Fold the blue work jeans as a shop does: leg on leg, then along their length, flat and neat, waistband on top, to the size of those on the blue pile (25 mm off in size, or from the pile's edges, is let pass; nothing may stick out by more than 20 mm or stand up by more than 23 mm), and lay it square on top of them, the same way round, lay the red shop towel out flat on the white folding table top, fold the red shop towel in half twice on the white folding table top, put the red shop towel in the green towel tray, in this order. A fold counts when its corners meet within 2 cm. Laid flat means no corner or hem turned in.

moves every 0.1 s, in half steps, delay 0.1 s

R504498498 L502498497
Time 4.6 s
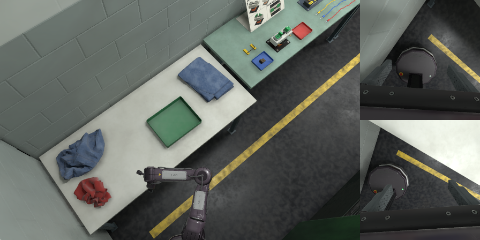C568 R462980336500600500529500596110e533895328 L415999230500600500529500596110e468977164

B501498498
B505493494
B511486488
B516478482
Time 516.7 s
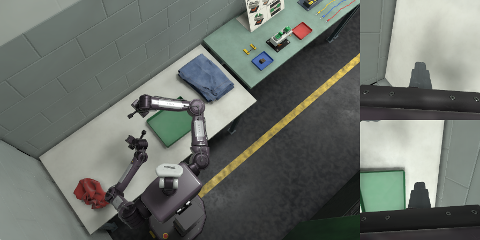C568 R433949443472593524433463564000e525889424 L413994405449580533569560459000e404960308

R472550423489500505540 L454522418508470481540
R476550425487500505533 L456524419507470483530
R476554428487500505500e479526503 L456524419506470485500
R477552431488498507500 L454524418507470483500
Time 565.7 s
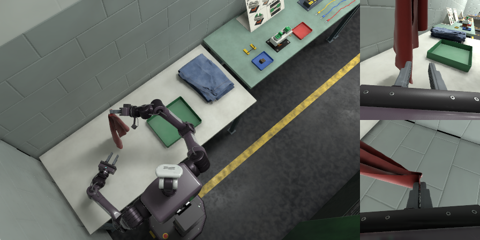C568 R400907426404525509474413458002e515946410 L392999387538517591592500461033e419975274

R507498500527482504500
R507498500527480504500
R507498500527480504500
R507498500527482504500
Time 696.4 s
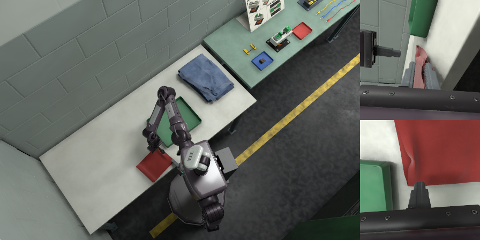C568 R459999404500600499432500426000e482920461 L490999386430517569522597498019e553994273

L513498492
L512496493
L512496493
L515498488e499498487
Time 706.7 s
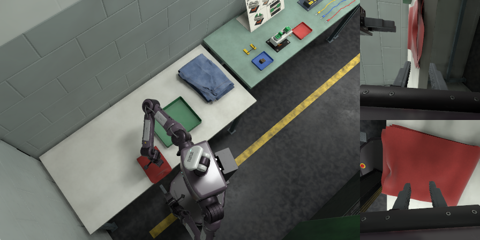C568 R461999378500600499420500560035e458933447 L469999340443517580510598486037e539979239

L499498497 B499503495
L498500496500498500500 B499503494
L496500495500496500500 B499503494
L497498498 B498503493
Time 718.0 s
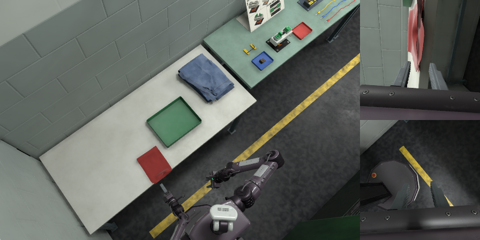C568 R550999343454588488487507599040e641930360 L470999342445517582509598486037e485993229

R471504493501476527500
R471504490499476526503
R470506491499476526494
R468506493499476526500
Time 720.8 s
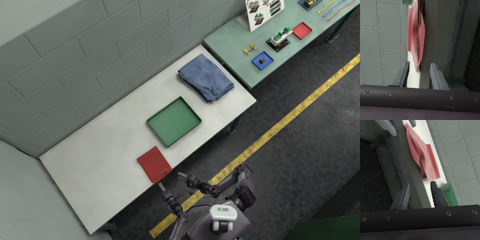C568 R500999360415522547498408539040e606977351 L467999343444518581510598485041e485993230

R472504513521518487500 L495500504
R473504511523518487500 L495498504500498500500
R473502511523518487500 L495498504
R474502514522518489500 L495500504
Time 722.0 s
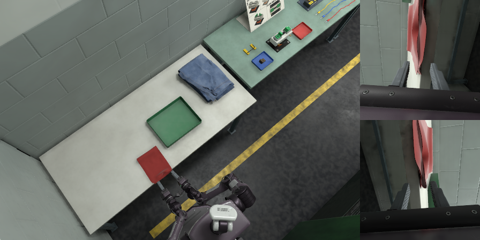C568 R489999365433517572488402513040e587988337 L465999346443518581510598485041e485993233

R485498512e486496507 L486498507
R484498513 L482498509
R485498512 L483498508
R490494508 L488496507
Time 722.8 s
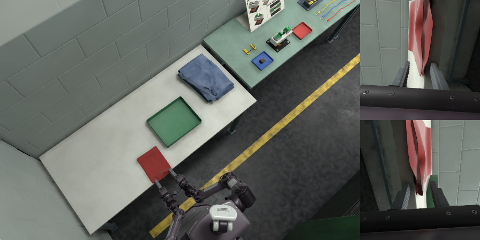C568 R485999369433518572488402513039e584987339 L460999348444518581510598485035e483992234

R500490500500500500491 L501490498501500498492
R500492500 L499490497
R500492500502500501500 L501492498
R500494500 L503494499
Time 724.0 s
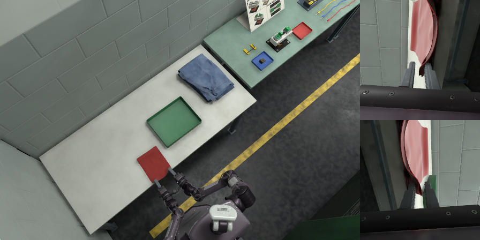C568 R483999370433520572487402515018e586985342 L459999350444520580512598484019e480992232

R497500505 L496498507
R497500505 L496498507498500499500
R498498503 L497500505
R497498501498500499500 L498500503
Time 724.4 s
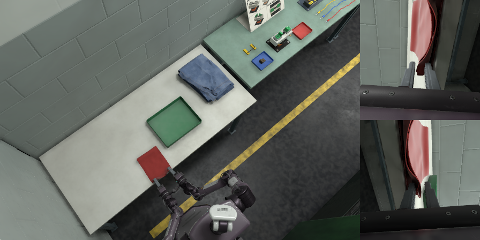C568 R482999372433520571486402515018e585985342 L458999352444521580512598483019e480992234

hold
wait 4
R503500499
hold
R503498499 L501498498
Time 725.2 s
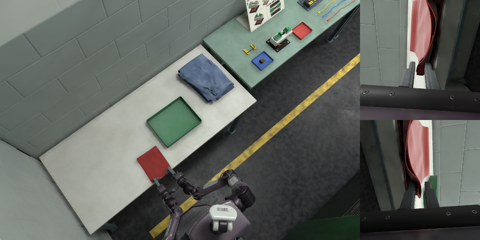C568 R482999372433521571486402516018e585985343 L457999352444521580512598483019e480992234

hold
hold
hold
R501500498502500501497 L501494498498500499508
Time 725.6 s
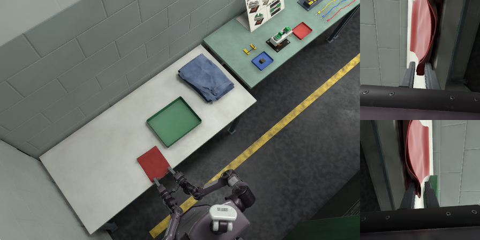C568 R482999372433521571486402516018e586985343 L457999352444521580512598483019e480992234

R501500498502500501504 L499490497497500498516
R502500497500500500500 L498490499497500498500
R502500497500500500490 L498492499496500495500
R501502498 L496494502490500490500
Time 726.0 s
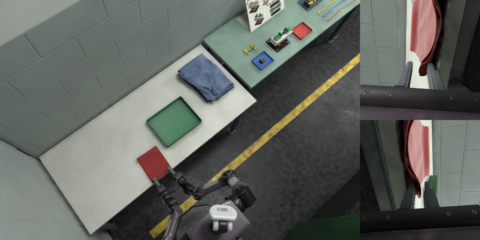C568 R482999372433521571486402515016e585985342 L457999352444524579514597481034e479991233

R501502498 L497498505481500485500
R501502498500500500497 L499500504476500482500
R501502498 L499500502476500482500
R501502498 L499500504476500482500
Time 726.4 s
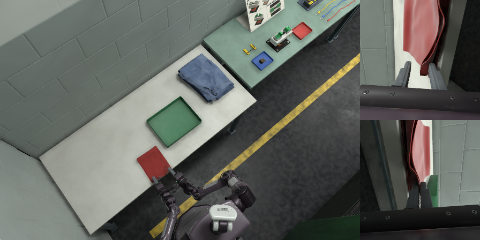C568 R482999372433521571486402515002e585985342 L456999353448542574526591467035e475990231

R501502498 L498500503477500480505
L497502505477500480500
L497504505475500480500
L497504505475500480500
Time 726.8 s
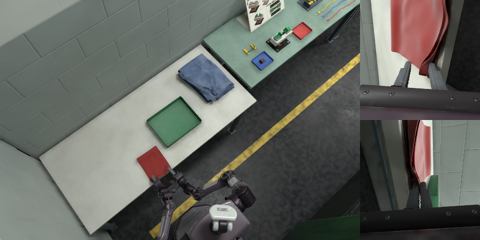C568 R482999372433521571486402515002e585985341 L455999354456562565538579452035e472989231

R501498498 L495504504476500479505
L495502504477500480497
L498500503478500483492
L500500500486502488500
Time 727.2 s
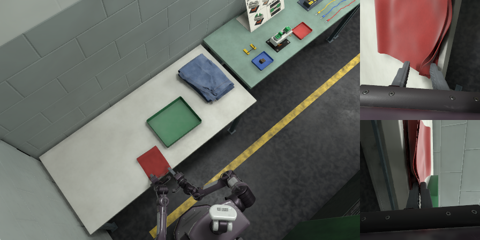C568 R482999372433521571486402515002e585985341 L454999355468580550550560437040e476990238

L502500497495502497487
L504502493
L503502495500500500495
L503502495
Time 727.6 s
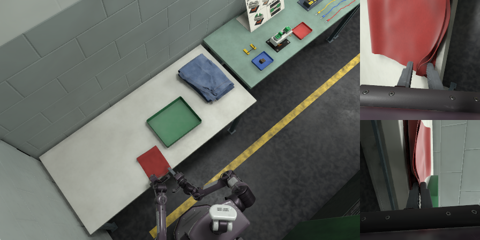C568 R482999372433521571486402515002e585986341 L454999355469582548551557435022e477990238

L503502495500500500495
L503504495
L505504496500500500493
L506502495
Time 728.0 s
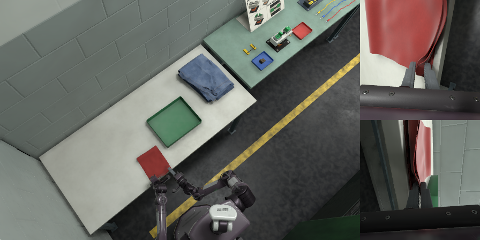C568 R482999372433521571486402515002e585985341 L455999354470582548551557435010e477990237

L503502495502500501497
L503502495
L505502496500500500500
L505502496
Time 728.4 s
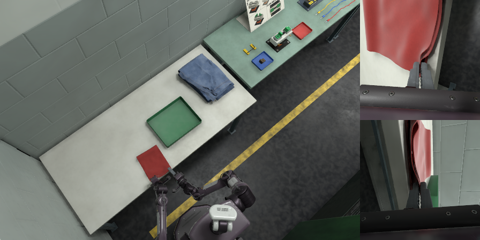C568 R482999372433521571486402515002e585985341 L456999353469582549551558436003e476990236

L503502495
hold
hold
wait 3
R501494503493500496500 L501492503502500501500
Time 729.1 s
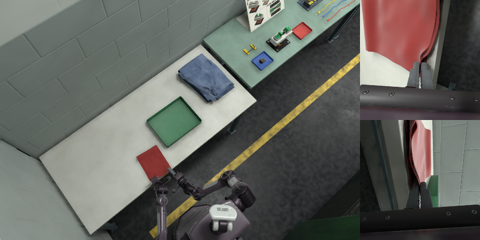C568 R482999372433521571486402515002e585985341 L456999353469582549551557436004e476990236

R498486506490500490500 L499486504503500502500
R496482509490500490500 L497482505503500502500
R494484508488500492500e509480530 L495478504503500502500
R494484508488500492500 L494478505503500502500
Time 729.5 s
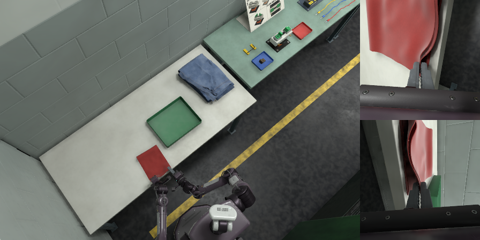C568 R482999373435529570481404521002e588983345 L456999354468581550550559437003e476990236

R494482508488500489500 L493480507503500502500
R495480511486500488500 L490480508503500502500
R494480513486498488500 L489478509503500502500
R491480513486498488500 L487478513503500502500
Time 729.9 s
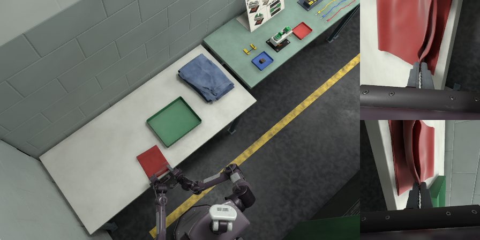C568 R480999376437540567474408530002e590979351 L454999355467579552549561438003e475990236

R490480515486500488500 L487478515503500502500
R488478518485500490500 L487476515503500502500
R485474519485500490500 L487474515
R484470520486500488500 L485470519502500504500
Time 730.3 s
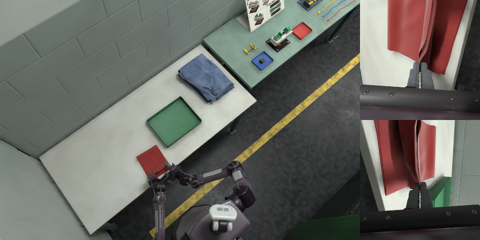C568 R477999379441552561466415540002e593976355 L450999359466577554548564439003e474989239

R483468522488500489500 L483466522504498505500
R482466524488500489500 L480464523
R480464525486500488500 L480462523503500502500
R479464527486500488500 L479462524505500503500
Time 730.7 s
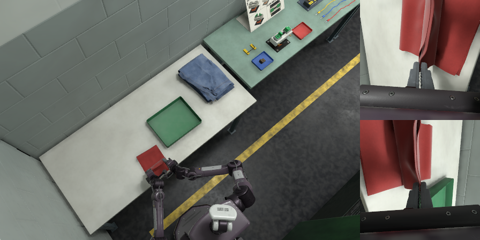C568 R473999386446564555458423549002e591975356 L446999365463575555547566441003e472988244

R480468525487500491500 L479464524
R483468525 L480466525503500502500
R483466525 L482466526
R482468526 L483466525502500501500
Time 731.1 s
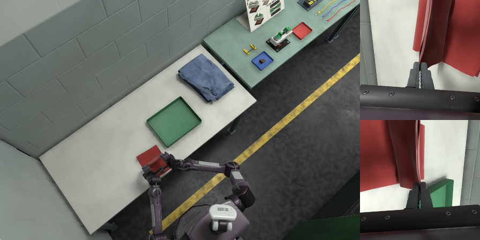C568 R469999391450570550455429554002e586976354 L441999370462573557546568443003e471987248

R483468525 L485464526502500501500
R482466524 L482464526503500502500
R482466526 L480466525
R482468526 L480468523502500501500
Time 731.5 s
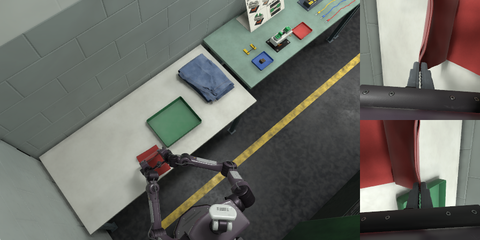C568 R464999397450570550455429554002e581975355 L437999376462572558545569444003e470985255

R486470524 L481468521
R485474522 L485472519502500501500
R485474522 L488472518
R486476517 L488474518
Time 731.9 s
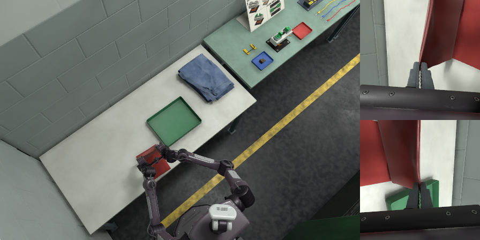C568 R460999403450570550455429554002e576973356 L433999382461571559544570444003e469982261

R486476517 L486476517
R488476518 L484478516
R489476517 L484478516
R492480516 L487478515
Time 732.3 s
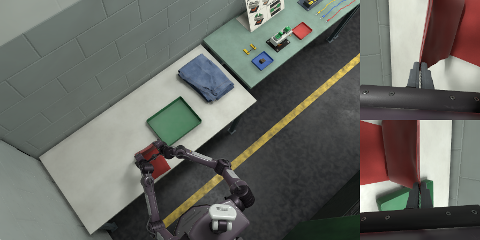C568 R456999408450570550455429554002e570970357 L429999387461571559544570445003e468978267

R492482516 L489480512
R493482514 L489480512
R492482512 L489484512
R496488507 L494488505
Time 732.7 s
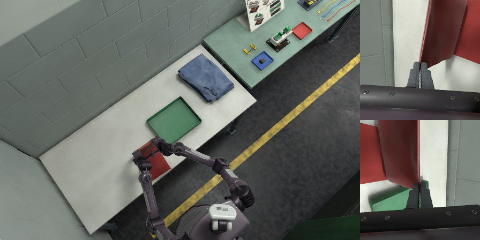C568 R454998412450570550455429554002e567967358 L426997390461571559544570445003e467975271

hold
hold
hold
R503498499 L501498498
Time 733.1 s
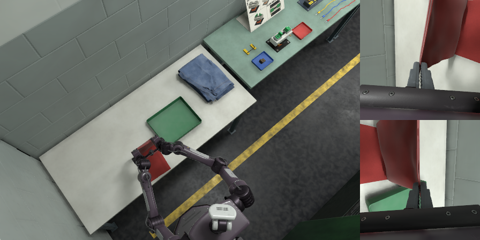C568 R453998413450570550455429554002e566967358 L426996391461571559544570445003e467975271

hold
hold
hold
hold
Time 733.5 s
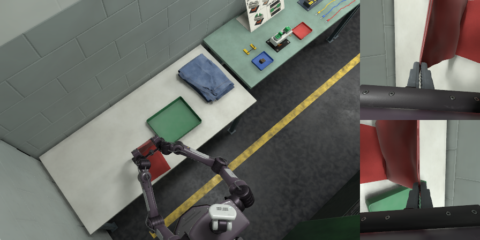C568 R454998413450570550455429554002e566967358 L426996391461571559544570445003e467975272

hold
hold
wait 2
R508482491505500503500 L503486492505500506500
R514468483510500507500 L508472488510500510500
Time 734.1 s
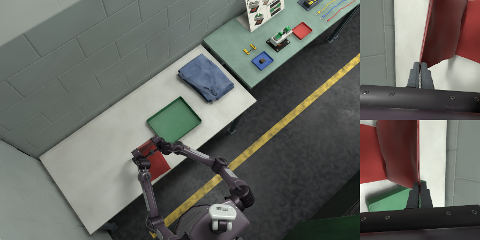C568 R454998413450570550455429554002e566967358 L426996391461571559544571445003e467975272

R516464480513500509500 L511466483512500511500
R516464480513500509500 L513466480512500511500
R520462475514500512500 L516466477514500512500
R520460470514500512500 L518464474514500512500
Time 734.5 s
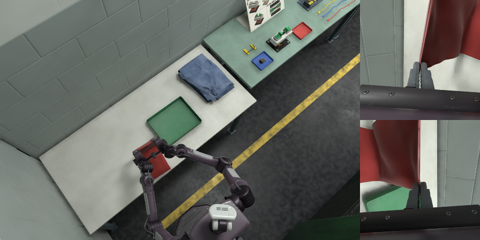C568 R457990409446562556459422547002e574968360 L428989388456562565538578451003e465977265

R522458467514500512500 L521460469514500512500
R522456467515500513500 L525456466517500511500
R522456464515500513500 L525456466517500511500
R522454464517500511500 L525456464515500513500
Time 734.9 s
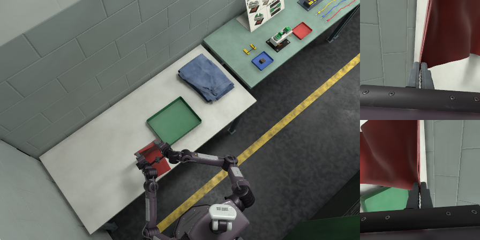C568 R461981402440550562467414538002e584967363 L433981382451550571531587460003e460978255

R522454464517500511500 L524454461514500512500
R525452464514500512500 L524452461512498511500
R527452463512500511500 L527450463512498511500
R527454463512500511500 L529448464514500512500e474478482
